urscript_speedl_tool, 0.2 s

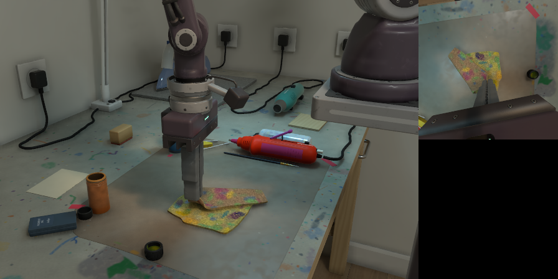R -28 341 599, 0 100 0, -35 0 -94, 2. Camera 381, 0 38 92, 100 1 0

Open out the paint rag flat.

speedl(in_tool([-0.030, -0.102, -0.095, -0.01, 0.00, -0.62]), a=5)
rq_move(254)
